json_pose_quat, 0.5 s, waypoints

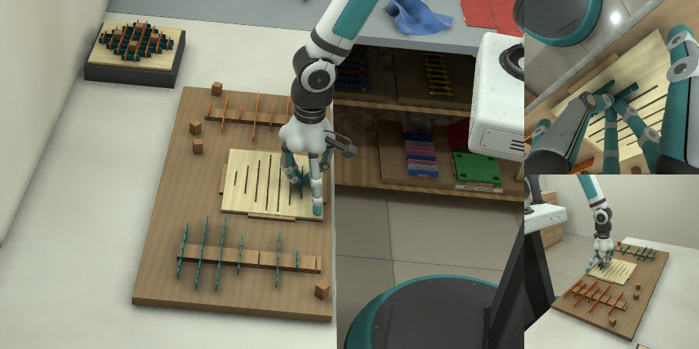R 453 181 50, -2 0 -100, 99 17 -2, 2, tips 0 -7 146, 99 -33 139, 6 7 147, -7 7 147, -100 -33 139. Camera 292 1443 1068, 15 -77 -63, -97 -25 7
{"arm": {"position": [0.453, 0.181, 0.050], "rotation": [0.006, -0.644, -0.765, 0.006], "gripper": 0.002, "thumb": [0.000, -0.007, 0.146], "index": [0.099, -0.033, 0.139], "middle": [0.006, 0.007, 0.147], "ring": [-0.007, 0.007, 0.147], "little": [-0.100, -0.033, 0.139]}}

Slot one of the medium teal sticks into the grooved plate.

{"arm": {"gripper": 0.005, "thumb": [0.000, -0.009, 0.146], "middle": [0.006, 0.008, 0.148], "ring": [-0.007, 0.009, 0.147]}}
